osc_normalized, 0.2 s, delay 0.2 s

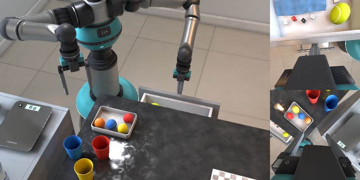R 424 -247 941, 19 -2 -98, -14 -99 0, 80. L 336 271 557, 18 -19 -96, -71 -70 0, 0. Camera 1386 -457 1923, -63 29 -72, 45 89 -3

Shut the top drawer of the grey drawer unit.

[0.000, 0.000, 0.000, 0.000, 0.000, 0.000, -0.99, 0.147, -0.146, -0.003, -0.039, -0.046, 0.001, 1.00]
